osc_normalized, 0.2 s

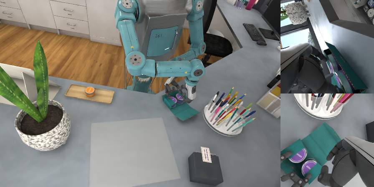R 474 -59 117, -54 -11 -84, 82 16 -55, 8, tips 18 31 107, 18 64 108, 6 43 74. L 414 -28 49, 87 4 -49, -4 100 0, 55, tips 15 1 124, 15 -94 126, 6 -44 74. Base. Camera 851 -627 773, -54 40 -74, 48 87 12

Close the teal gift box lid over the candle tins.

[0.149, 0.031, 0.016, 0.011, -0.062, 0.000, 0.55, -0.007, -0.064, 0.001, -0.006, 0.073, 0.001, 0.000, 0.000, 0.000, 0.000, 0.000, 0.000, 0.000, 0.000, 0.000, -0.09, 0.000, 0.000, 0.000, 0.000, 0.000, 0.000, 0.000, 0.000, 0.000, 0.000, 0.000, 0.000]
